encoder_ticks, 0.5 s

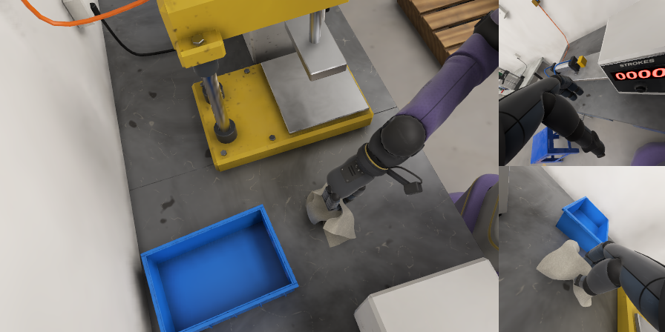R joints -22 12 23 112 0 -62 33, 291 -477 79, -1 -1 -100, 72 -70 0, 0, tips 17 38 104, 26 48 106, 7 48 106. L joints 32 1 -65 110 -1 -109 65, 353 -41 227, -8 0 -100, -100 0 8, 83, tips 17 11 104, 26 -92 107, 7 -92 107. Torso joints 499. Camera 618 -421 868, -35 -30 -89, -48 87 -11
1795,2189,2305,3324,2050,1345,2421,0,17,38,104,26,48,106,7,48,106,2417,2056,1307,3300,2033,813,2785,83,17,11,104,26,-92,107,7,-92,107,499

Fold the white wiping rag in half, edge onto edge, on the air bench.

1682,2188,2220,3380,1970,1387,2554,0,23,70,82,26,25,90,7,35,100,2417,2056,1307,3300,2033,813,2785,83,17,11,104,26,-92,107,7,-92,107,499
